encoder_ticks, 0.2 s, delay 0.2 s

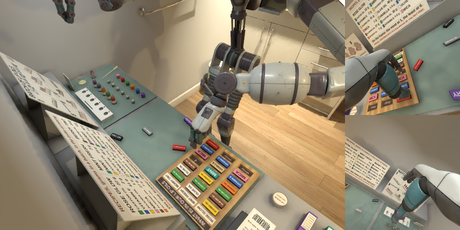R joints 90 32 -43 107 53 -113 50, 696 -121 546, 0 0 -100, 100 0 0, 119, tips 21 -13 152, 30 130 154, 6 130 155. L joints 62 65 -77 126 26 -70 76, 557 257 84, 0 2 -100, -100 -9 0, 44, tips 21 -14 153, 21 -102 155, 9 -54 93. Torso joints 545. Camera 1001 579 782, -47 -52 -71, -71 70 -4
3072,2408,1560,3263,2651,766,2617,119,21,-13,152,30,130,154,6,130,155,2757,2788,1168,3487,2341,1255,2918,44,21,-14,153,21,-102,155,9,-54,93,545

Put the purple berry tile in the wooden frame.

3073,2408,1560,3262,2650,766,2616,119,21,-13,152,30,130,154,6,130,155,2832,2818,1085,3475,2558,1551,2426,44,21,-14,153,21,-102,155,9,-54,93,545
